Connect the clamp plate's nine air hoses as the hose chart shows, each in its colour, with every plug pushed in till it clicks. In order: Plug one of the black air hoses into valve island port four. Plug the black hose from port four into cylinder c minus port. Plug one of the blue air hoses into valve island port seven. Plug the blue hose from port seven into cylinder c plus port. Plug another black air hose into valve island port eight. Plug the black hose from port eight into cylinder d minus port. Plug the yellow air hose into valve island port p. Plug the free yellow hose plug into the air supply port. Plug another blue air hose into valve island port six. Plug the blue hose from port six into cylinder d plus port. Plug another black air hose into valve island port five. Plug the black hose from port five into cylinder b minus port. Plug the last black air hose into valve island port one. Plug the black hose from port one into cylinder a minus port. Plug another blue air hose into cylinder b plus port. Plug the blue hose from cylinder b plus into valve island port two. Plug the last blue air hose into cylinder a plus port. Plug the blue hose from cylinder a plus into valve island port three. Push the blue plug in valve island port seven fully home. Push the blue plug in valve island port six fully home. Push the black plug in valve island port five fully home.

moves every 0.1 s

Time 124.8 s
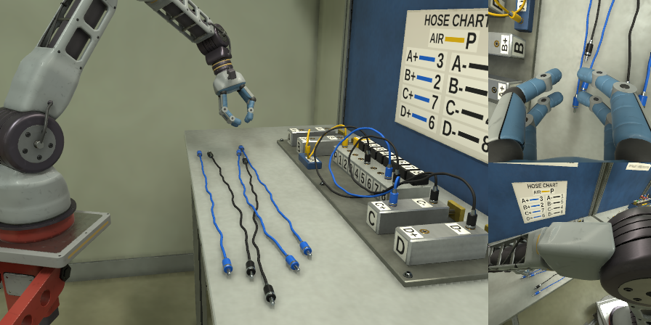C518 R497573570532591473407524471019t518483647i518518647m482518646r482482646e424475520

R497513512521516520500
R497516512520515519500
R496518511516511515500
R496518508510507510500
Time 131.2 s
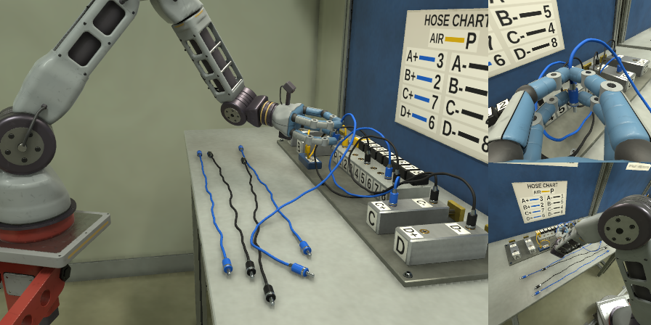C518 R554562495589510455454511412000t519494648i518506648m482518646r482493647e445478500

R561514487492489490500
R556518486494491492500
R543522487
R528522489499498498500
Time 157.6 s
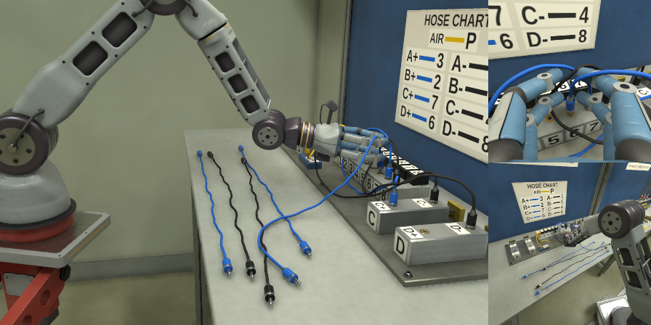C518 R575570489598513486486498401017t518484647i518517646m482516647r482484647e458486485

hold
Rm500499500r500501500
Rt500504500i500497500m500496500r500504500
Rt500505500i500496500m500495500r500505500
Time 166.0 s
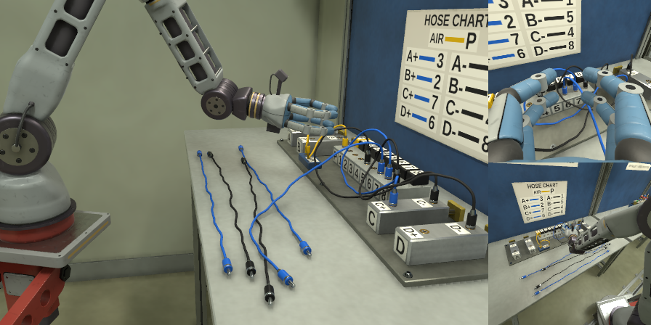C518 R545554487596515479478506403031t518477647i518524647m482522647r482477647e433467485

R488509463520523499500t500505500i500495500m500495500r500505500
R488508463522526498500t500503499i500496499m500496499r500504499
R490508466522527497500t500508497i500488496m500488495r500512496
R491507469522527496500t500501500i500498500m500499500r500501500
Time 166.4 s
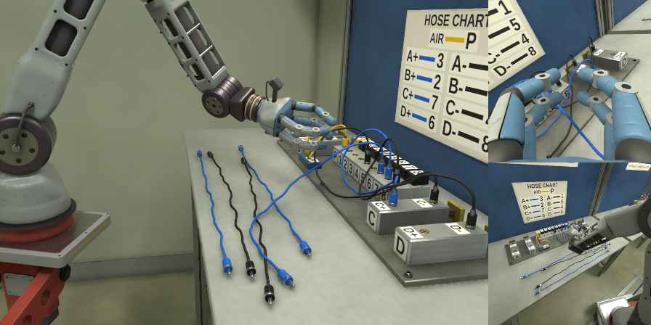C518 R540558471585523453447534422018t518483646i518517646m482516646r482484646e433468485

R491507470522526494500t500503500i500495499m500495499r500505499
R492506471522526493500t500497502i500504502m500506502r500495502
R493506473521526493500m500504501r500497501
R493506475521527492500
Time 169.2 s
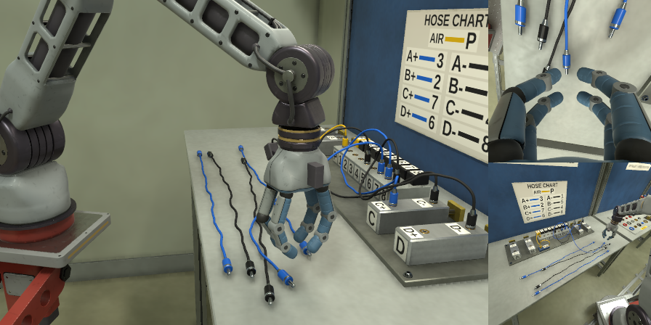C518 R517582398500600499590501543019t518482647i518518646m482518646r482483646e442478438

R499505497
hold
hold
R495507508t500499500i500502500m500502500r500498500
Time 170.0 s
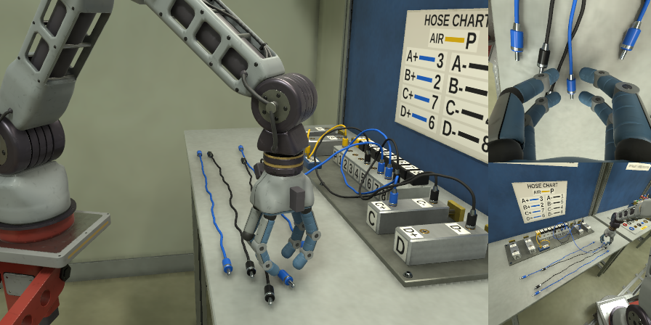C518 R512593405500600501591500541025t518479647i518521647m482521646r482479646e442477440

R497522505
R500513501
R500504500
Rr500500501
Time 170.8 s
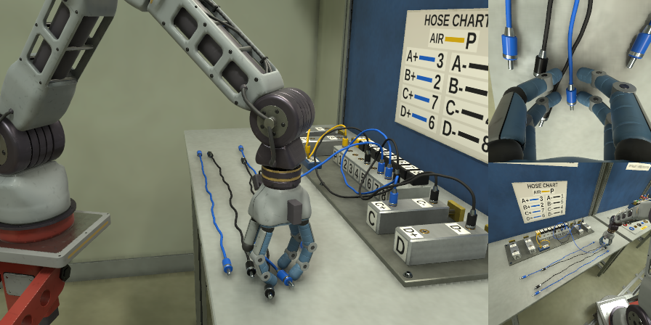C518 R512597405499600501591500541017t518484647i518517647m482517647r482480647e444479439

R500502500t500506500i500495500m500495500r500505500
Rt500506500i500495500m500495500r500506500
Rt500507499i500495500m500495500
Rt500507499i500495500m500495500r500505500
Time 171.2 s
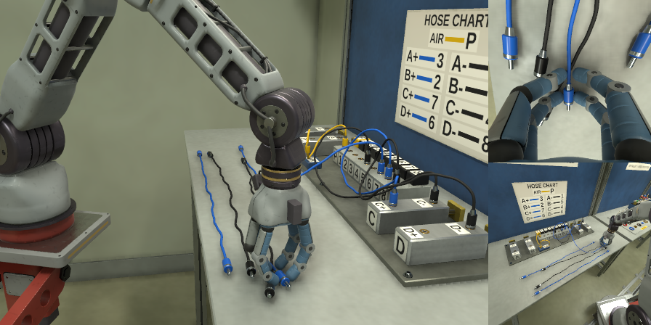C518 R512597405499600501591500541005t518491647i518511647m482512647r482483647e444479439

Rt500506500i500495500m500499500r500506500
Rt500506500i500495500r500501500
Rt500505499i500494499m500500499
Rt500502498i500492499
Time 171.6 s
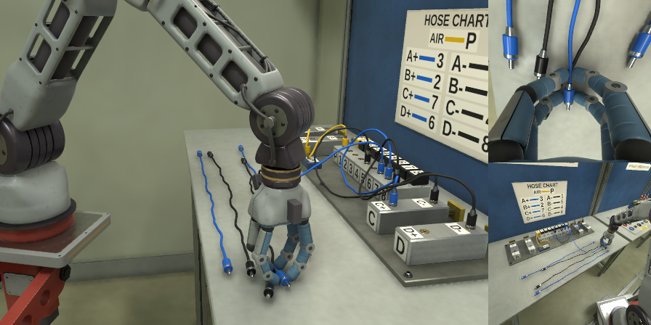C518 R512597405499600501591500541002t518492648i518510648m482513647r482484647e444479439

Rt500506497i500493497m500495498r500506498
Rt500511495i500488494m500488496r500512496
Rt500516493i500483491m500483493r500518493
Rt500517492i500481490m500483492r500519492
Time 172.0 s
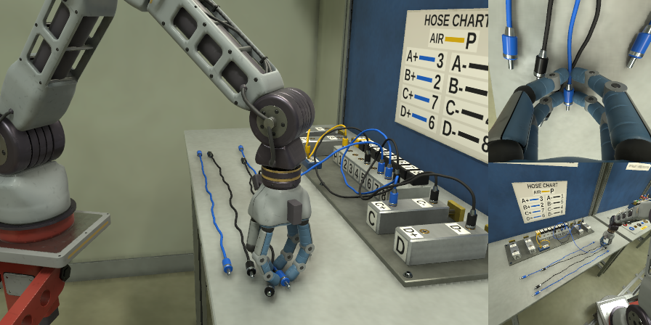C518 R512597405499600501591500541001t518492648i518509647m482511646r482485647e444479439

hold
R500501500
hold
hold
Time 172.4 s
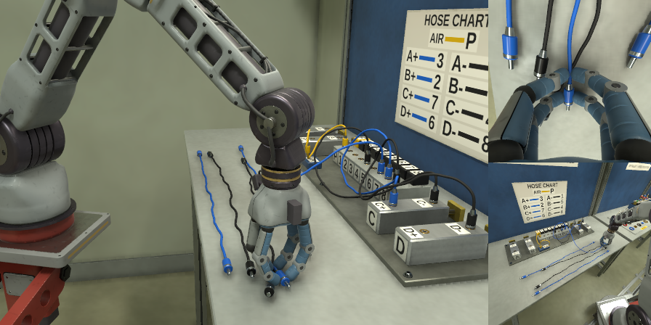C518 R512597405499600501591500541001t518493648i518510647m482511646r482486646e444479439

R502488501
R505474501502502498500
R510463499508510493500
R513460498516519489500t500516493
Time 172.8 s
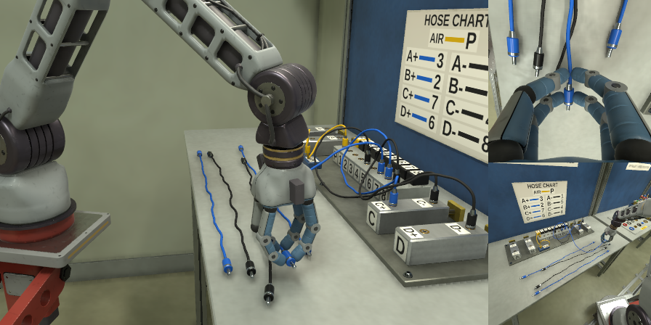C518 R515586406506599509594492532001t518493648i518510647m482511646r482486646e440476439

R517462498521522487500
R521469499523522486500
R525476499525521486500
R526481499526521487500
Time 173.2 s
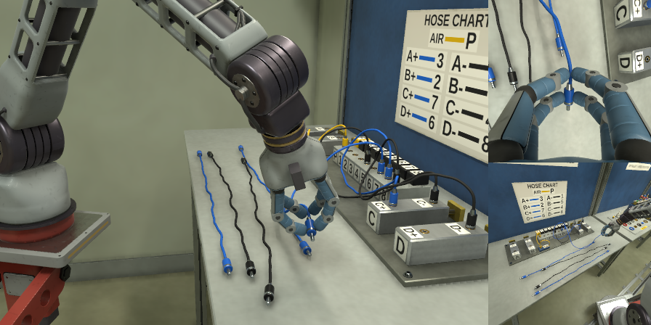C518 R524573406531589534595469494001t518493648i518510647m482511646r482486646e436475434

R528487499528520487500
R529490500529518487500
R530493499529517488500
R531494500529517488500
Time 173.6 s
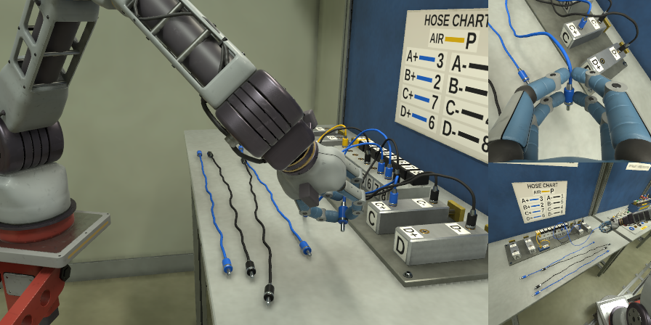C518 R537568407556563554583464457001t518493648i518510647m482511646r482486646e438481426

R532496501530517488500
R533497502530516488500
R537498504530516487500
R540499506530516487500
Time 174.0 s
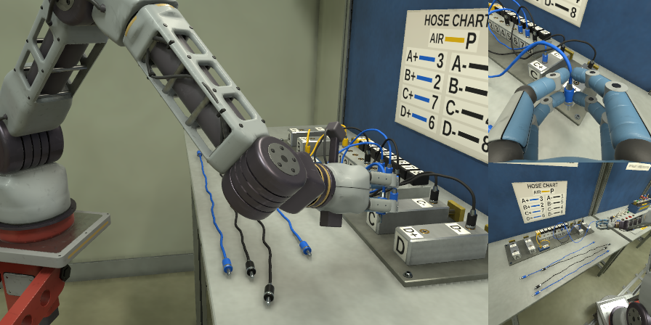C518 R553565408577528558564477427001t518493648i518510647m482511646r482486646e445490419

R545505511528514487500
R547512516524512489500
R539519517515508493500r500517493
R526520513
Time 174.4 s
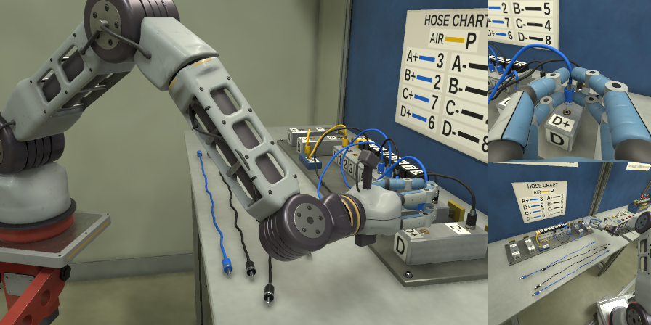C518 R570569414586502551551492414001t518493648i518510647m482511646r482486646e457503420

R513514508
hold
hold
hold
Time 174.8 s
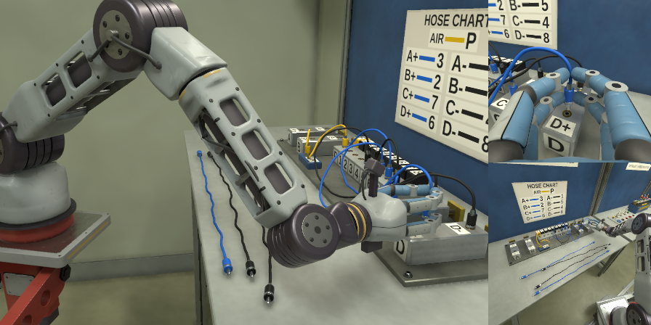C518 R572572415586502550550492414001t518493648i518510647m482511646r482486646e460506420

hold
hold
hold
hold
hold
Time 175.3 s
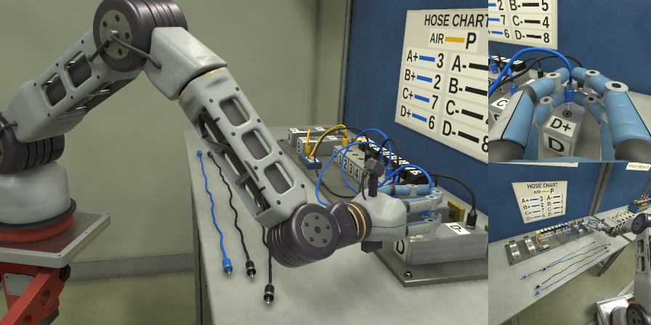C518 R572572415586502550550492414001t518493648i518510647m482511646r482486646e460506420

R500503500
R499506500
R499506500
R500505500
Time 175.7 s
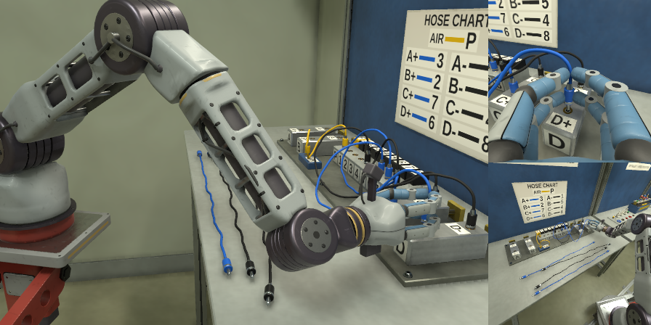C518 R572574415586502550550492414001t518493648i518510647m482511646r482486646e461507420

R501504501
R501504501
R500503500
R500503500
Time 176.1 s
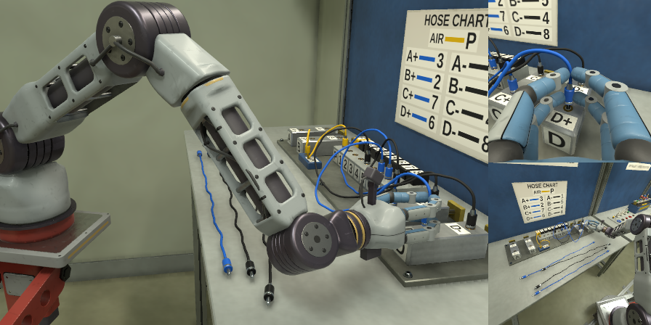C518 R572575415586502550550492414001t518493648i518510647m482511646r482486646e461508420

R500502500
R500502500
hold
hold
R500502500t500518491i500476488m500479490r500521491
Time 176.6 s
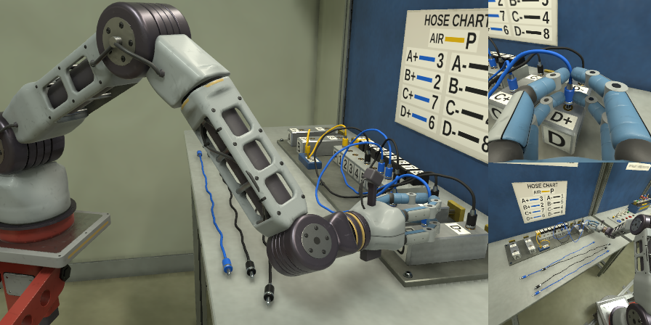C518 R572576415586502550550492414001t518493648i518510647m482511646r482486646e461508420

R499503500t500525485i500466479m500469482r500531483
R499505499t500528482i500462475m500465478r500535479
R499508499
R500510500
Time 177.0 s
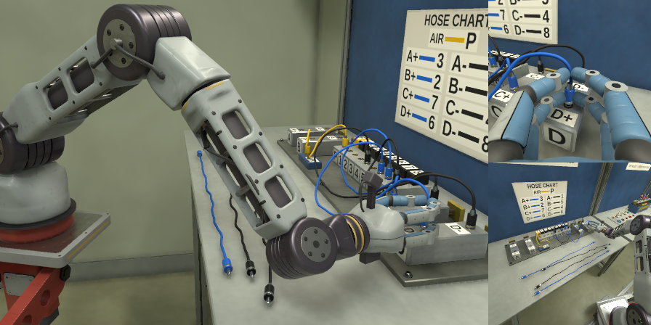C518 R572577415586501550550492414000t518494647i518510647m482510646r482487646e462509419

R500510500
R500511500
R500512500
R500510500
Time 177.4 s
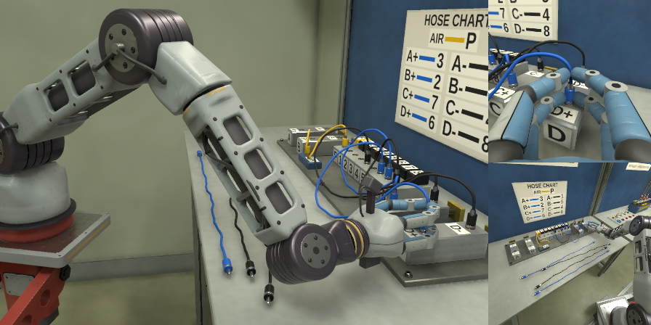C518 R572578415586501550550491414000t518494647i518510647m482510646r482487646e462511419

hold
hold
R500505500t500525485i500466478m500468481r500532482
R500501500t500511492i500481489m500483491r500518491
R500501500t500495498i500500498m500500499r500502499
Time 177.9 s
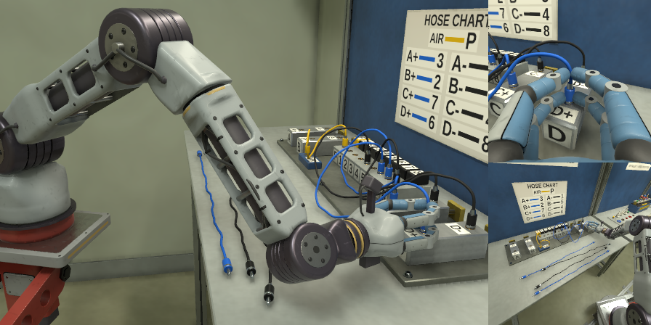C518 R572578415586501550550492414001t518493647i518510647m482511646r482487646e462510419

R497500498t500489499i500508499m500507500r500495500
R487497492t500489500i500510500m500508500r500495500
R474490484i500509501m500507501r500495500
R463479477t500498501i500504501m500503501r500497501
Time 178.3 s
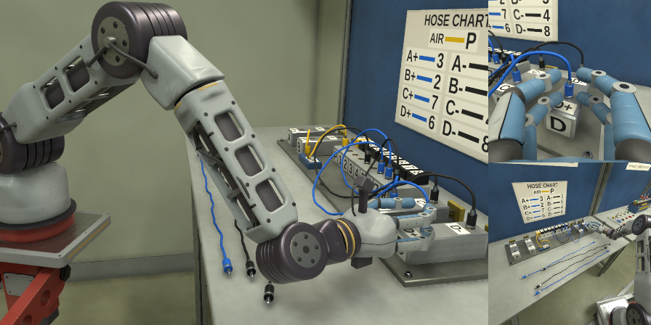C518 R567577412587502550550492414020t518482646i518518646m482518646r482482646e459507417

R456471474499499500500r500500501
R453470474495496504500t500501500i500499500m500499500r500501500
R454474476489493508500
R459484479483489513500
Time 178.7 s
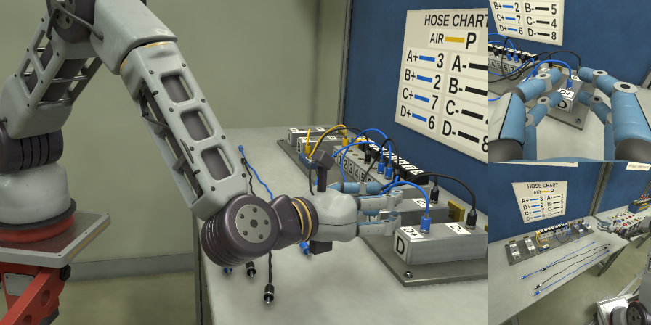C518 R548565402584510553554488417020t518482647i518518647m482518647r482482647e445494414

R464495483477486517500
R469502487474485519500
R472504489473485519500
R476506490473486519500
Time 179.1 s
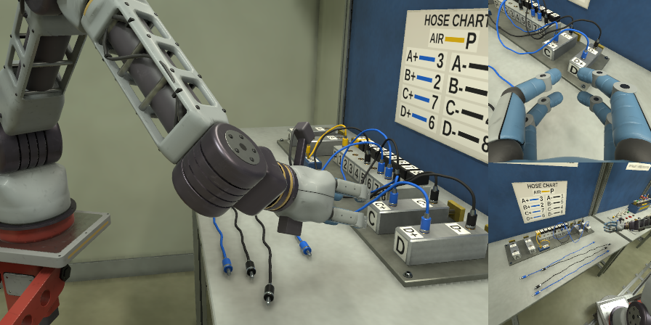C518 R533566396565548559574479436020t518482647i518518646m482518647r482482646e436486416

R477506491472487519500
R478506492472488519500
R478507492472488519500
R477509492472488519500
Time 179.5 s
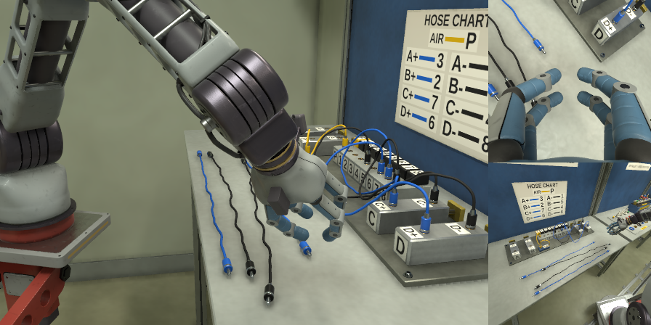C518 R522570392538582542589480459020t518482647i518518646m482518647r482482646e435480423

R476511493472488519500
R476516493472487519500
R476519493474487518500
R480522493480489514500
